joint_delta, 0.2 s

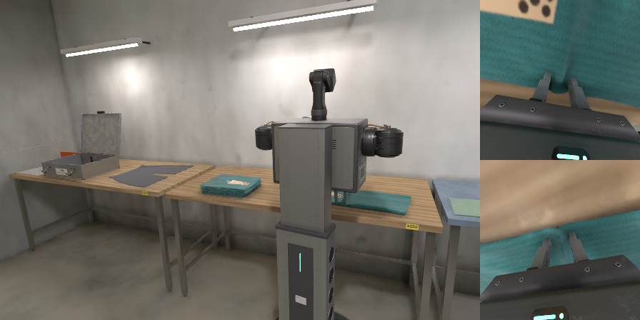R joints 84 -17 -122 31 -68 22 -35, 624 -9 16, 1 0 -100, -3 -100 0, 35. L joints 92 -5 -118 103 -62 -5 15, 405 -3 17, 1 0 -100, -2 -100 0, 35. Torso joints 730. Base. Camera -1199 -413 646, 82 53 -23, 54 -84 -6

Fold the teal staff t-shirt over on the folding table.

R491477468461506534495496 L499507497503502497496496 B500500500
